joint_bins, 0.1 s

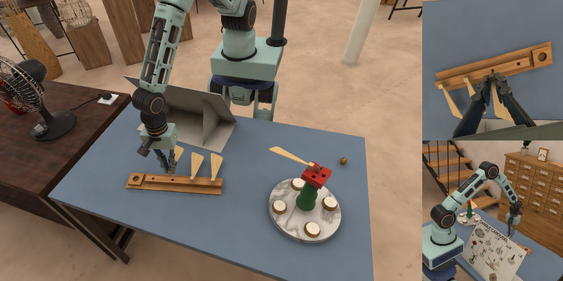R joints 7 46 -6 96 9 36 -30, 557 -101 95, 4 1 -100, 21 -98 0, 12. Torso joints 430. Base. Camera 971 266 771, -62 -29 -73, -34 94 -9

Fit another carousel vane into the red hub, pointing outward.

126 128 127 128 129 129 132 0 128 128 128 128
